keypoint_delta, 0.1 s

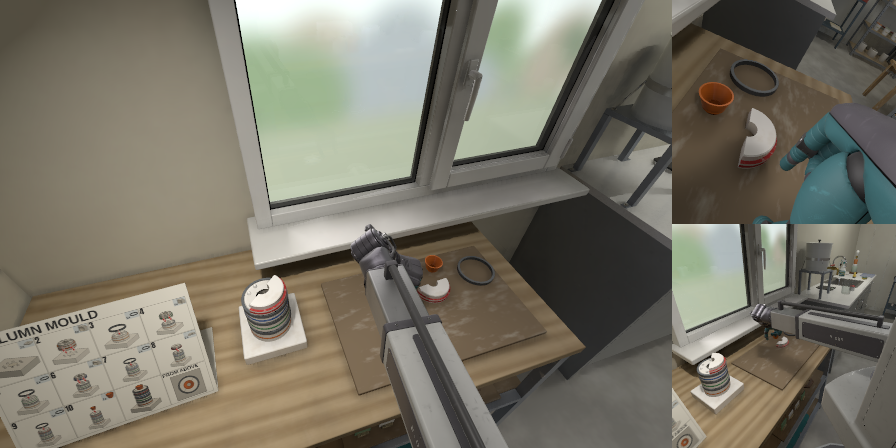R 185 737 575, -1 98 20, 100 0 5, 25, tips 15 17 122, 15 78 123, 7 36 87, -9 31 79, -18 33 70. Base. Camera 883, 0 68 74, 100 0 0

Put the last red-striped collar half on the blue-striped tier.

R532520509524500514512500490t500500500i500500500m500500499r500500499l501500501 B500500500
